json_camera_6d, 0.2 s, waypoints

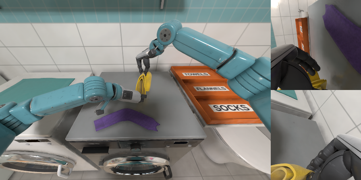R 38 -95 491, 0 77 64, -67 -48 57, 3, tips 11 30 125, 21 46 124, 4 51 127. L -2 36 471, 14 5 99, -98 -13 15, 43, tips 15 -18 124, 21 -76 125, 4 -76 126. Base. Head 0 40. Camera 396, 0 -76 -65
{"right": {"position": [0.038, -0.095, 0.491], "rotation": [-0.746, 0.428, -0.510, -0.666, -0.479, 0.572], "gripper": 0.003, "thumb": [0.011, 0.030, 0.125], "index": [0.021, 0.046, 0.124], "middle": [0.004, 0.051, 0.127]}, "left": {"position": [-0.002, 0.036, 0.471], "rotation": [-0.133, 0.991, -0.026, -0.981, -0.128, 0.149], "gripper": 0.043, "thumb": [0.015, -0.018, 0.124], "index": [0.021, -0.076, 0.125], "middle": [0.004, -0.076, 0.126]}, "base": [0.000, 0.000, 0.000], "head": [0.000, 0.701]}

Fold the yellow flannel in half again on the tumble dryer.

{"right": {"position": [0.038, -0.095, 0.491], "rotation": [-0.746, 0.428, -0.510, -0.666, -0.478, 0.573], "gripper": 0.000, "thumb": [0.018, 0.068, 0.108], "index": [0.018, 0.025, 0.112], "middle": [0.005, 0.036, 0.118]}, "left": {"position": [0.000, 0.031, 0.478], "rotation": [-0.133, 0.991, -0.026, -0.980, -0.128, 0.150], "gripper": 0.043, "thumb": [0.015, -0.017, 0.124], "index": [0.021, -0.076, 0.125], "middle": [0.004, -0.076, 0.126]}, "base": [0.000, 0.000, 0.000], "head": [0.002, 0.701]}
